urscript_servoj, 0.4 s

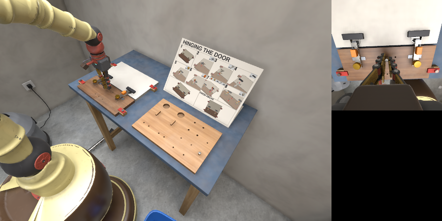R joints -24 -2 29 100 0 52 23, 478 198 36, 0 0 -100, 0 -100 0, 8. Torso joints 58. Base. Camera 127 -486 642, 52 40 -76, 63 -78 2
servoj([-0.4140, -0.0278, 0.5050, 1.7537, 0.0013, 0.9073, 0.4101])
rq_move(239)
set_torso([0.058])
set_base([0.000, 0.000, 0.0000])

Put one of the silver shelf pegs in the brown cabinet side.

servoj([-0.4122, -0.0227, 0.5085, 1.7525, 0.0014, 0.9000, 0.4083])
rq_move(255)
